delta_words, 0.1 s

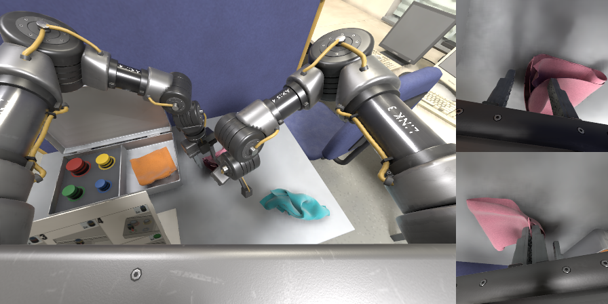R -19 543 283, -23 91 34, -70 9 -71, 3. L -81 563 337, 18 97 -18, 80 -4 60, 52. Base. Head 0 56. Camera 599, 0 83 56, 100 0 0

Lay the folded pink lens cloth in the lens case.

R right 0 close 2 L right 1 down 11 tipaway 1 tipright 1 B500500500
